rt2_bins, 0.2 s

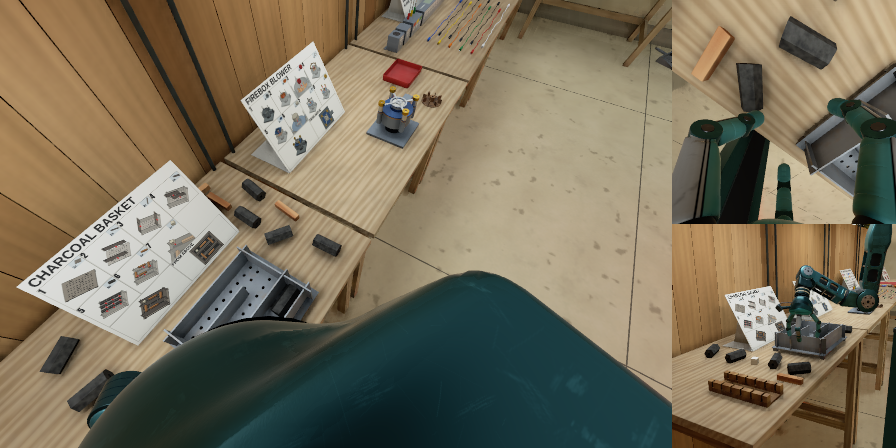R 248 244 131, 1 -1 -100, 50 -86 1, 94, tips 0 -35 152, 56 32 153, -57 33 152. Base. Camera 80 -46 850, 38 -35 -86, -67 -74 0

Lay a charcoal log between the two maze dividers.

0 115 144 121 129 129 152 93 128 128 128 128 128 128 128 128 128 128 128 128
